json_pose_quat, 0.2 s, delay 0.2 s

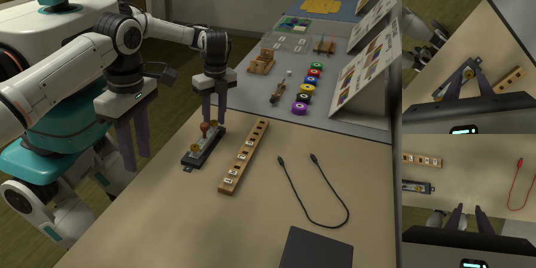R 355 -189 188, 0 0 -100, -7 -100 -1, 39. L 393 197 53, 1 0 -100, 64 77 0, 41. Base. Camera 664 -628 613, -29 77 -57, 93 36 0
{"right": {"position": [0.355, -0.189, 0.188], "rotation": [0.002, -0.999, 0.037, -0.001], "gripper": 0.039}, "left": {"position": [0.393, 0.197, 0.053], "rotation": [0.003, 0.340, 0.940, 0.001], "gripper": 0.041}, "base": [0.000, 0.000, 0.000]}

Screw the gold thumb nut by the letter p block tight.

{"left": {"position": [0.393, 0.197, 0.052], "rotation": [0.003, 0.338, 0.941, 0.000], "gripper": 0.038}}
